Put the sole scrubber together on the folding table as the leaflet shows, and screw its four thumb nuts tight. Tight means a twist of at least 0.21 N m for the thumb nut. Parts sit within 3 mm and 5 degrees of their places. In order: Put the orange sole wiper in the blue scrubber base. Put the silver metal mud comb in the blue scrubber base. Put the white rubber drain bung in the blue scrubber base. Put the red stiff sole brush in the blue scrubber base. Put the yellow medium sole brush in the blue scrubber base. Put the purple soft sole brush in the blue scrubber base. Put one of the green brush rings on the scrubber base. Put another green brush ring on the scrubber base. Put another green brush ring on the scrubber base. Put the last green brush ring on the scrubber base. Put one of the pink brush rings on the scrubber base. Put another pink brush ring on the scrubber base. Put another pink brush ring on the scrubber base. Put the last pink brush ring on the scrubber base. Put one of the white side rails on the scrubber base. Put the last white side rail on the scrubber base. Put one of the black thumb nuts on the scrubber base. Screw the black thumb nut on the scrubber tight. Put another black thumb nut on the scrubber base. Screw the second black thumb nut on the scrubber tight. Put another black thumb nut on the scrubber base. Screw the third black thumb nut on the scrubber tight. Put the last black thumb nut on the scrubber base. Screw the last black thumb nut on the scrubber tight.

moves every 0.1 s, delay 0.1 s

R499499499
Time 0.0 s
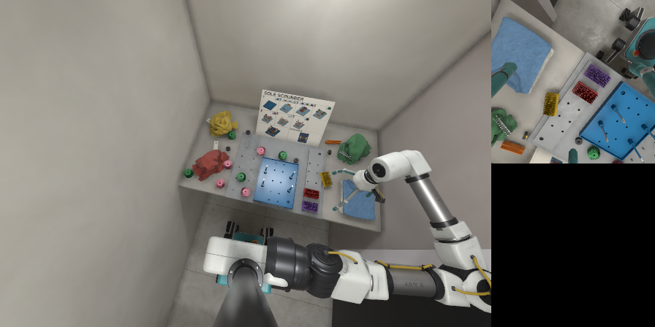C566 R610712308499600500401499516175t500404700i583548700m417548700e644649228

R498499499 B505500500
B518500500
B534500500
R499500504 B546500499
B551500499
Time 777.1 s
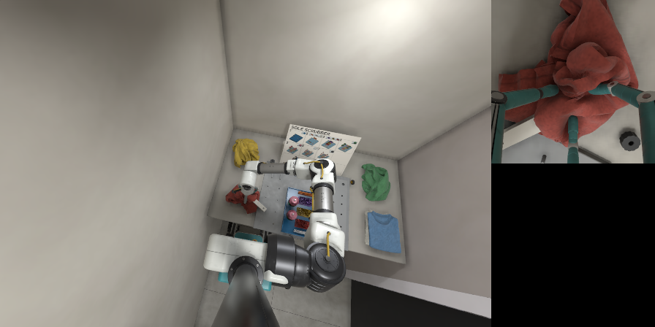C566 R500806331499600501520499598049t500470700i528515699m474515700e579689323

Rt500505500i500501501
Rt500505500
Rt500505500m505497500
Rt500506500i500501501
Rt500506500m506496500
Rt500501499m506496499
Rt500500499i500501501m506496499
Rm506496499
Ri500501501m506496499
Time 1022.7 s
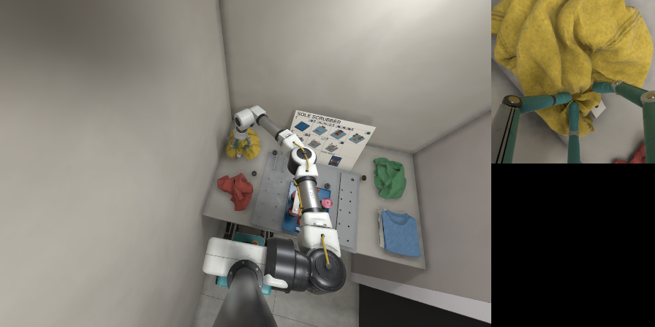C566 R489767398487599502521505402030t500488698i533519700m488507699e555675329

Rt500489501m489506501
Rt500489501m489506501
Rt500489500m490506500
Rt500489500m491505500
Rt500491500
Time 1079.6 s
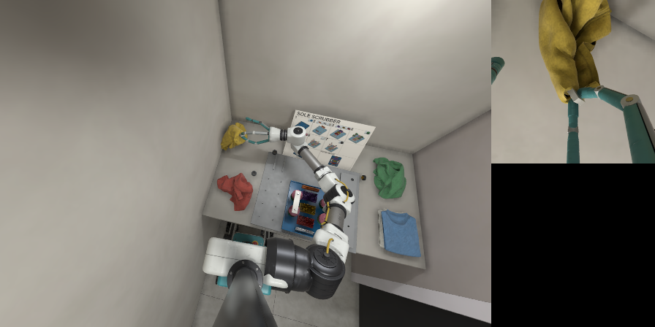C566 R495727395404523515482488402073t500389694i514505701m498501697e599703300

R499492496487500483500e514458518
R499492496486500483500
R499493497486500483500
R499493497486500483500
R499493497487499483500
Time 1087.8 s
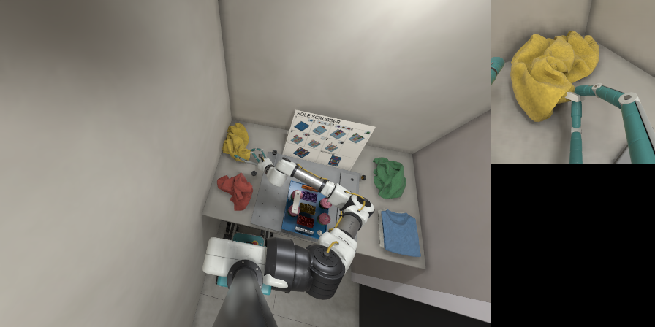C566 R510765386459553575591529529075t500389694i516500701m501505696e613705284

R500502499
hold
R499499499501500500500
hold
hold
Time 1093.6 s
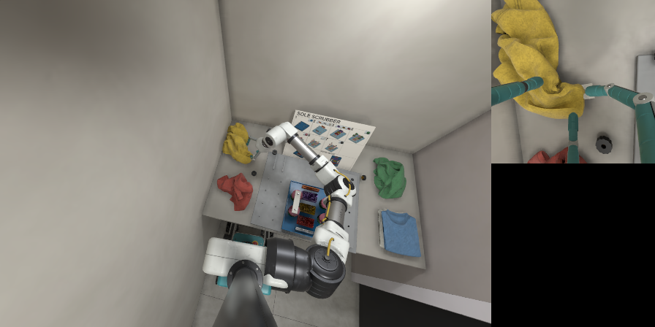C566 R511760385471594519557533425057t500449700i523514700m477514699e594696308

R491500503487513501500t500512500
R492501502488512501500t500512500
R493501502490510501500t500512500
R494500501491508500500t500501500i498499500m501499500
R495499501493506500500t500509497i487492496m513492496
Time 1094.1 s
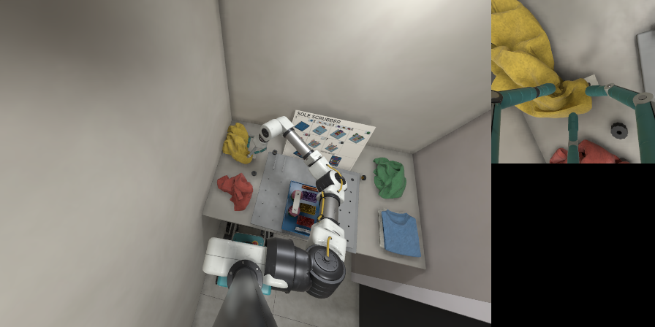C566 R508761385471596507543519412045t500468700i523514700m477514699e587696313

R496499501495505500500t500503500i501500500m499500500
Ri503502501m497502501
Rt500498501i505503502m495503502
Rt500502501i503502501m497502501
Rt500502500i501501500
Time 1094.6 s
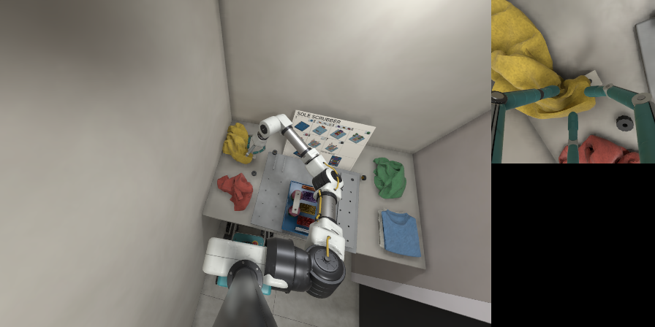C566 R507761385471596503538514408041t500472700i522513700m477513699e585695314

hold
hold
Rt500498500i496498500m498501500
hold
Rm499501500
Ri499499500
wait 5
R499501499
R499503498
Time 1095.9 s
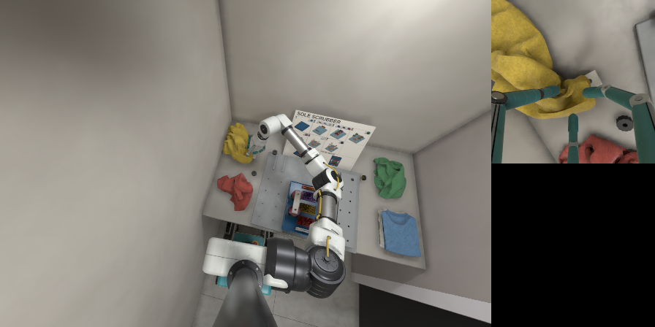C566 R507761385471596503538514409041t500471700i519511700m475515700e585695314

R499506498
R499508499
R499510499
R499512500
R499512500
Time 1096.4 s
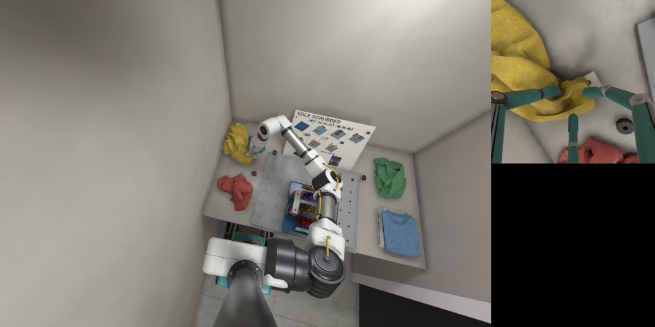C566 R507763385471596503538514409041t500471700i519511700m475515700e585696313

R499511500
R498509499
R499508499
R499506499
hold
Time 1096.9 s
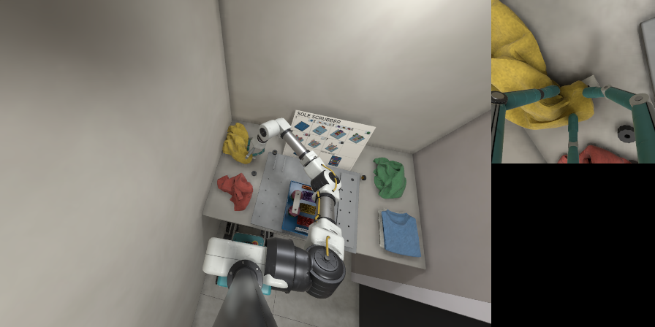C566 R507768385471596503538514409041t500471700i519511700m475515700e584698313

R499501500
hold
hold
hold
R499500499
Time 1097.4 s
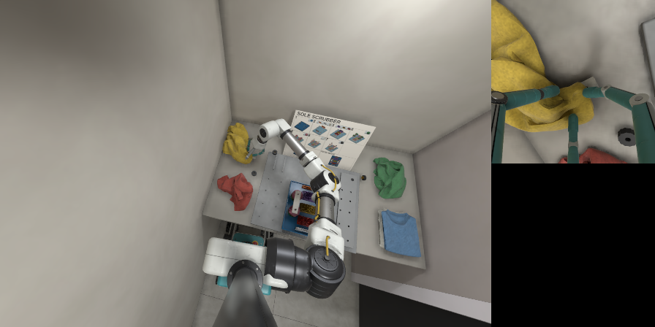C566 R507769385471596503538514408041t500471700i519511700m475515700e584699313

R499501499
R500503499
R500504499
R500505499
R500505498
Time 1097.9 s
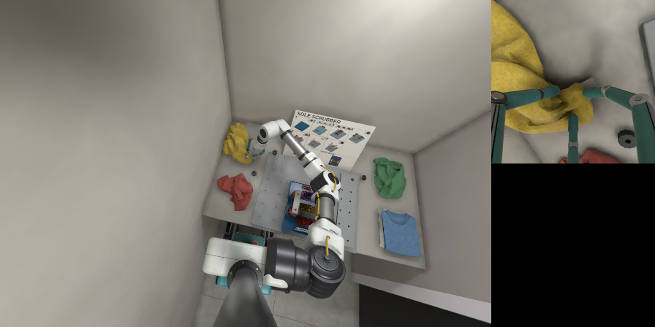C566 R508771385471596503538514409041t500471700i519511700m475515700e584699312

R500504498
R500504498
hold
R499502499
Ri502501501
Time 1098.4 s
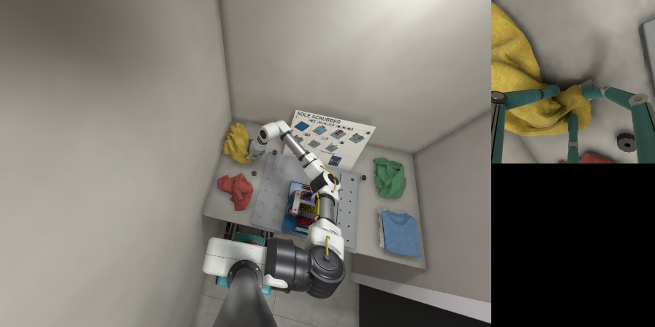C566 R508772385471596503538514409040t500471700i518511699m475515700e584700312

R498501499i503501501
Ri504501501
Ri505502501
R499500499i506502502
Ri507503502
hold
Ri507503502
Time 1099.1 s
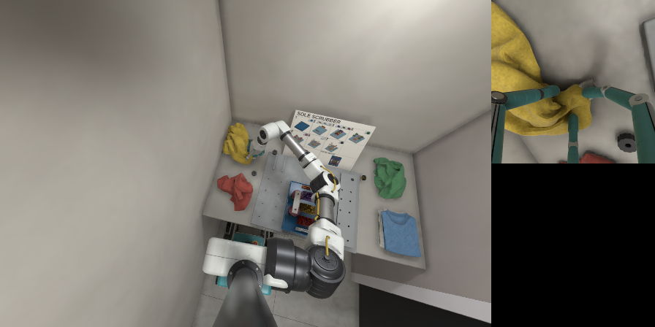C566 R508772385471596503538514409041t500471700i520511700m475515700e584700312

hold
Ri506504502
hold
Ri505504502
Ri504504502
hold
Ri503504501
Ri503503501
Ri503503500
hold
Ri503502500
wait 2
Ri503501502
Ri503501503
hold
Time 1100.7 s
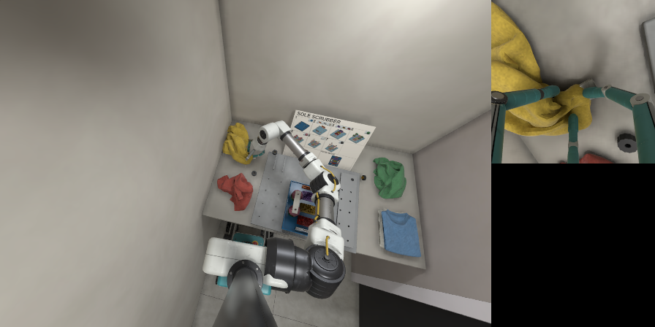C566 R508772385471596503538514409040t500471700i519511699m475515700e584700312

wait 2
Ri504502501
Ri505502500
Ri505503500
Ri506503499
hold
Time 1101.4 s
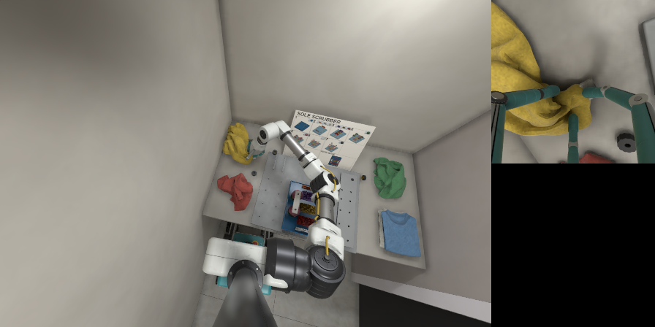C566 R508772385471596503538514409041t500471700i519511699m475515700e584700312

hold
Ri503502502
Ri501501503
Ri499500504
Ri497500504
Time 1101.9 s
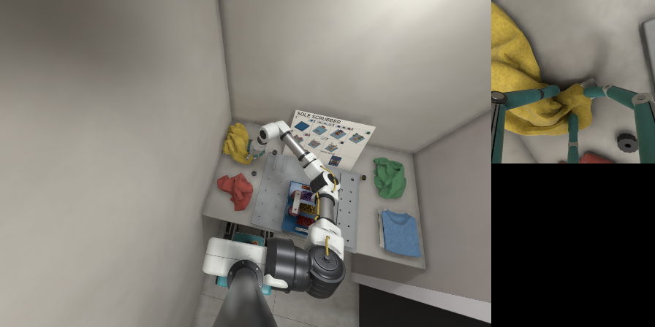C566 R508772385471596503538514409041t500471700i520512699m475515700e584700312

Ri498500503
Ri499500501
Ri503501498
Ri508503497
Ri510504497
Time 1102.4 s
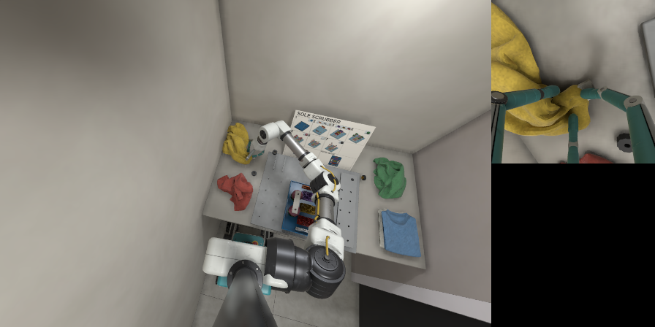C566 R508772385472596503538514408039t500471700i516510700m475515700e583700312

Ri510504497
Ri508504499
Ri504502502
Ri496499504
Ri490496503
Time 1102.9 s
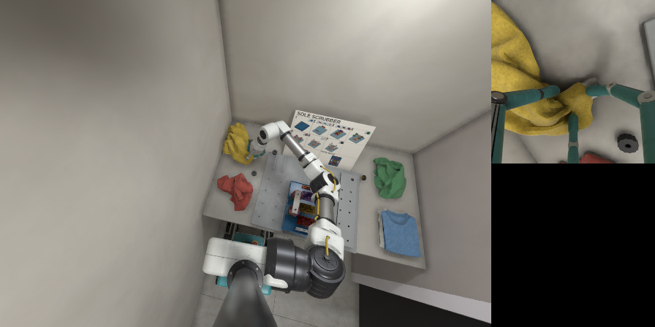C566 R508772385471596503538514409044t500471700i525513697m475515700e584700312

Ri490497503
Ri490496503
Ri495498502
Ri502501501
Ri511504498
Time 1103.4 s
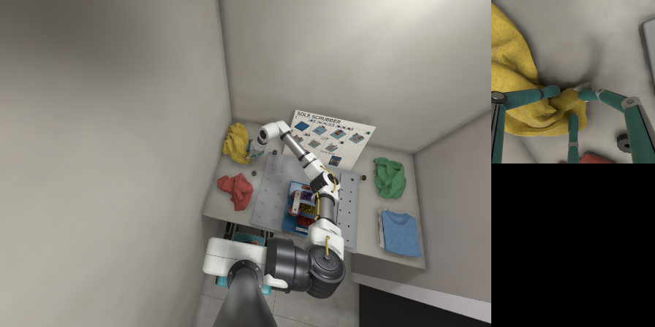C566 R508772385471596503538514409035t500471700i511508702m475515700e583700312

Ri510503497
R499500499i511502497
R499501499500500499500i511503497
Ri510504499
R499501499i506505502
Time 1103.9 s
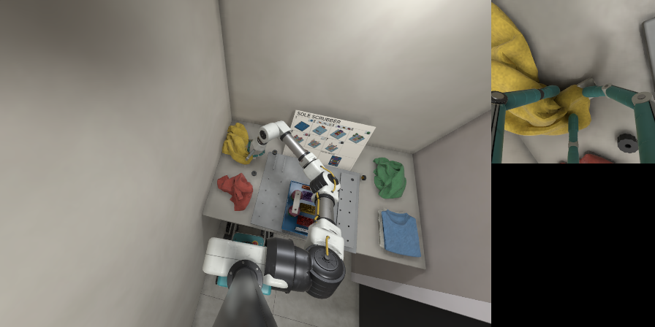C566 R508773385472596503538514409043t500471700i523510696m475515700e583700312

R499501499500500499500i497503504
Ri488500503
R499502499i487502503
Ri488500503
Ri495500503
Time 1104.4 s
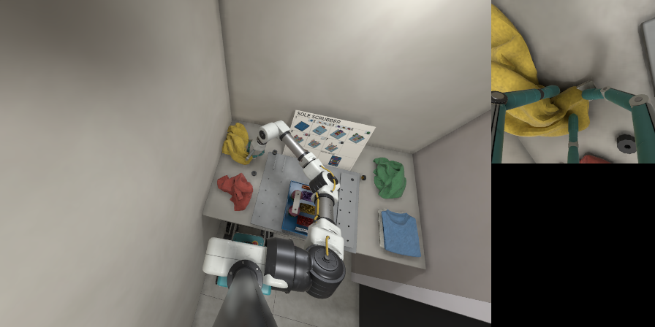C566 R508773385473596503538514408037t500471700i512512699m475515700e583700312

Ri506499503
Ri518500501
Ri519495499
R499501499i517492497
Rt500509500i516497497m508495500
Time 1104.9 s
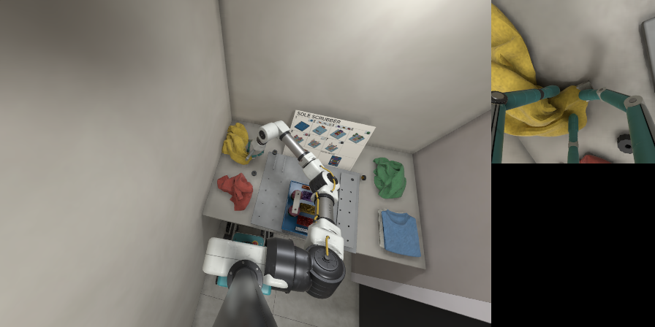C566 R508773385473596503538514408039t500471700i518506699m475515700e583700313

Rt500515500i514506500m517490497
Rt500515500i508516503m517490497
Rt500516498i498519504m517490495
Rt500517497i489514504m514492497
Rt500513497i482510502m510494497
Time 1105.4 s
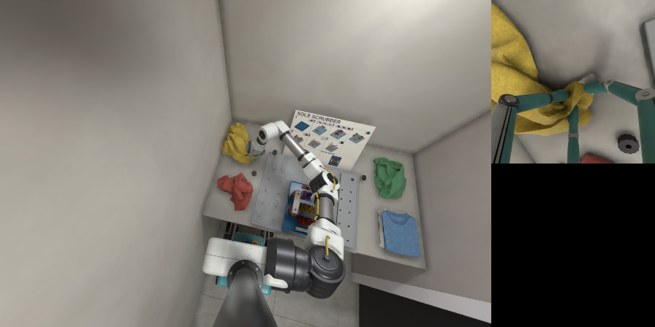C566 R508773386473596504538514409017t500490699i524514698m494504696e583700313

Ri484507503
Ri489499502
Ri500490502m507493497
Ri510485500
Ri515488498
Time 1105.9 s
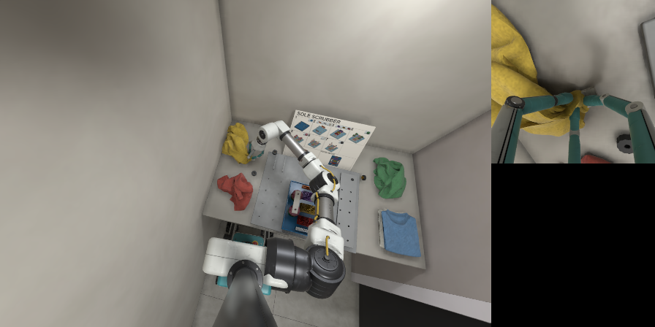C566 R508773385473596503538514409010t500493699i508518701m495505697e583700313

Ri518490497
Ri517490496
Ri517495497
Ri511501500
Ri501509503
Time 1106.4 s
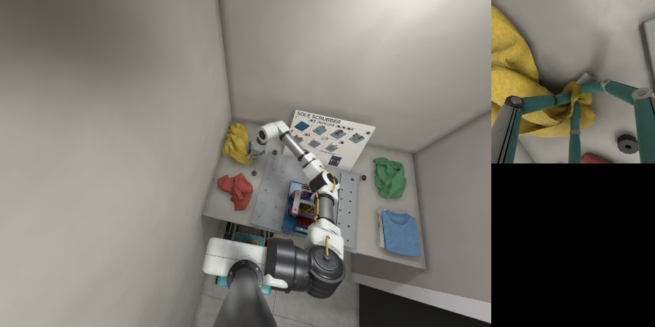C566 R508773385473596503538514408015t500493699i527504696m497506697e583700312

Ri486512504
Ri482510503
Ri482510503
Ri484508502
Ri492505502
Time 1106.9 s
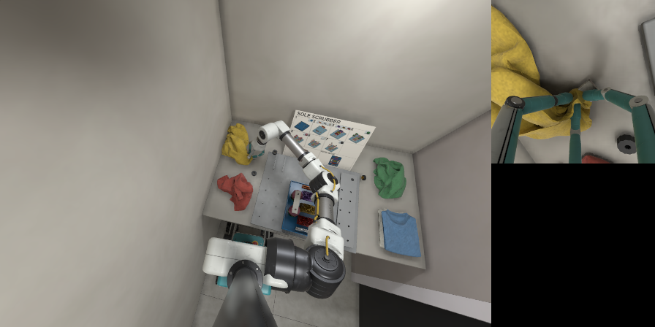C566 R508773385473596503538514409009t500493699i514514699m497506697e583700313

Ri501500501
Ri511495499
Ri518490497
Ri518490496
Ri519491496
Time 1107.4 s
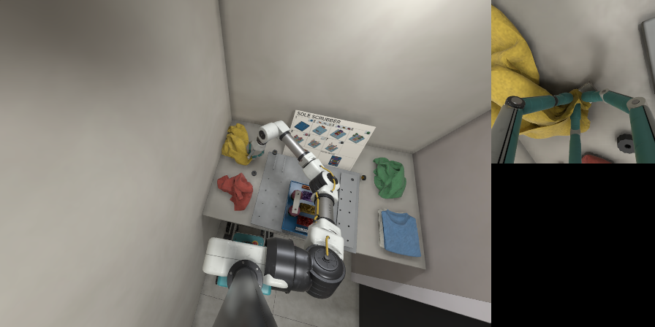C566 R508773385473596503538514408010t500493699i519508698m497506697e583700313

Ri513498499
Ri505504504
Ri488508504
Ri482510503
Ri482510503
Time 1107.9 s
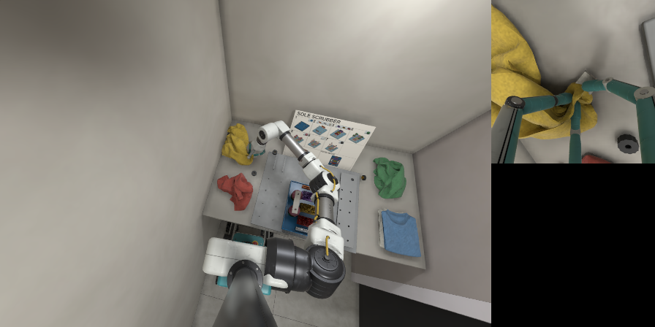C566 R508773385473596503538514408012t500493699i522508698m497506697e583700313

Ri483510502
R499500499500500502500i490508502
R500500498500500505500i499504501
R502500498500500508500i510499500
R503500498501500510500i517492498
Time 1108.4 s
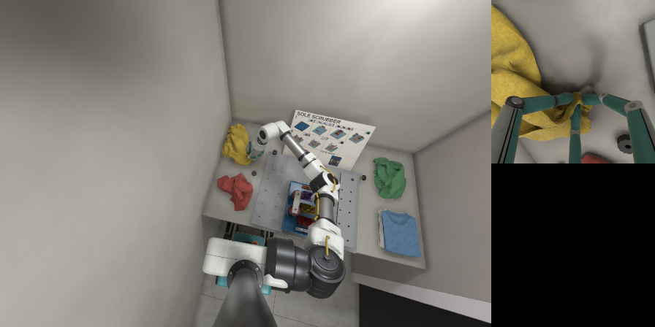C566 R508773385471596503538515409009t500494699i509516701m496506697e584700312

R504500499502500512500i518490497
R504499499502500513500i518490496
R504499499502500514500i515495498
R505498499502500514500i509501502
R505498499502500514500i496507504
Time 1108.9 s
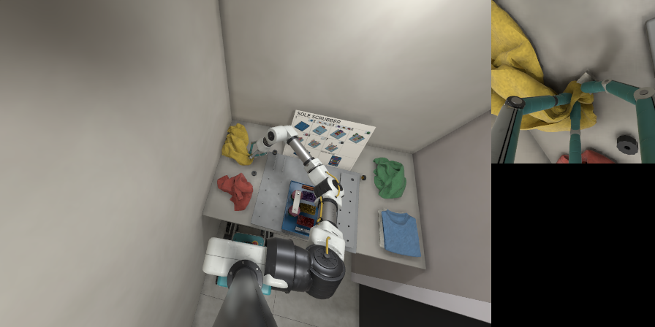C566 R508772385455589505535523409015t500493699i528504695m497506697e590705305

R505499499502501514500i482510503
R505499499502500514500i482510503
R504500499502500514500i482510502
R504498499502500513500i490507502
R502498499501500512500i499502502
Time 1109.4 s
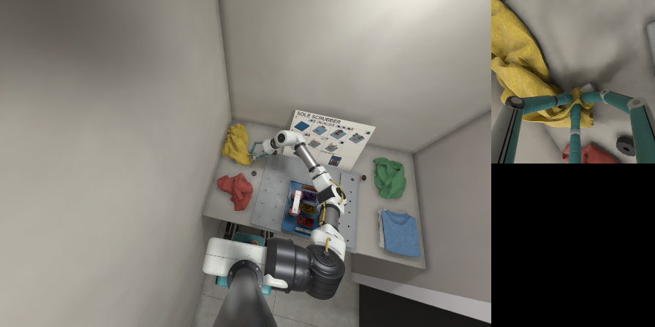C566 R509771385439579507530531410009t500493699i509517700m497506697e593711298

R502498499501500510500i511494500
R501499499501500508500i518490497
R501500499501501506500i518490497
Ri517490496
Ri515495498
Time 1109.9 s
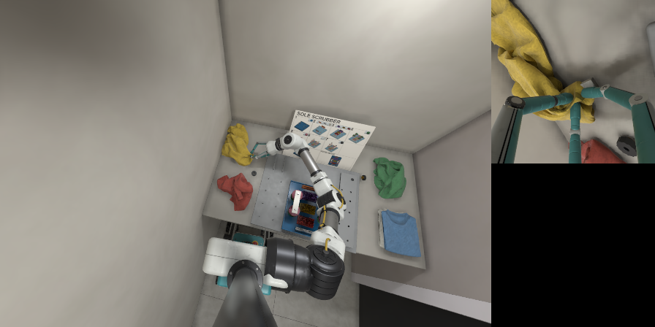C566 R509771385430571508525535410011t500493699i521507697m497506697e593714295

Ri510502501
Ri497512505
Ri485511504
Ri482510503
Ri482510502
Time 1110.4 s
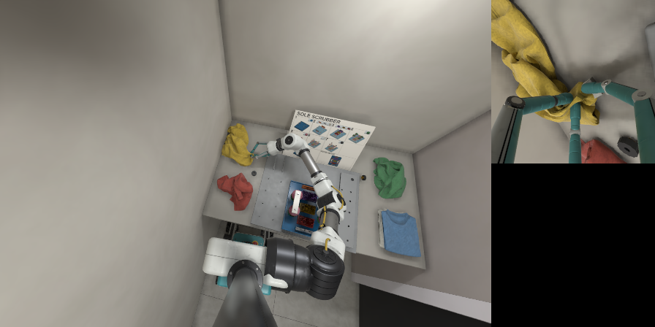C566 R509771385429570509524536410010t500493699i518510699m497506697e593714295

Ri488509502
Ri497506502
Ri507500500
Ri516493498
Ri518490497
